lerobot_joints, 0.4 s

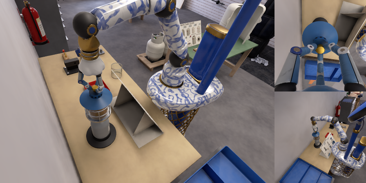R joints 0 27 17 75 -8 79 -154, 558 99 398, 0 0 -100, -99 16 0, 22, tips 0 -19 147, 16 9 147, -16 10 146. Torso joints 592. Base. Camera 616 558 839, -35 -61 -71, -91 40 10
{"j1.pos": -0.2, "j2.pos": 27.5, "j3.pos": 16.8, "j4.pos": 74.6, "j5.pos": -8.1, "j6.pos": 79.2, "j7.pos": -153.8, "grip.pos": 15, "thumb_x.pos": 0.0, "thumb_y.pos": -18.6, "thumb_z.pos": 146.6, "index_x.pos": 16.2, "index_y.pos": 9.4, "index_z.pos": 146.6, "middle_x.pos": -16.2, "middle_y.pos": 9.8, "middle_z.pos": 146.4, "t1.pos": 592.2, "forward.pos": 0.0, "left.pos": 0.0, "turn_left.pos": 0.0}

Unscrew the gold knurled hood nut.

{"j1.pos": -0.2, "j2.pos": 27.5, "j3.pos": 16.8, "j4.pos": 74.5, "j5.pos": -8.1, "j6.pos": 79.3, "j7.pos": -153.8, "grip.pos": 22, "thumb_x.pos": 0.0, "thumb_y.pos": -23.2, "thumb_z.pos": 147.0, "index_x.pos": 20.7, "index_y.pos": 12.7, "index_z.pos": 147.0, "middle_x.pos": -21.0, "middle_y.pos": 12.4, "middle_z.pos": 146.8, "t1.pos": 592.3, "forward.pos": 0.2, "left.pos": 0.2, "turn_left.pos": 0.0}
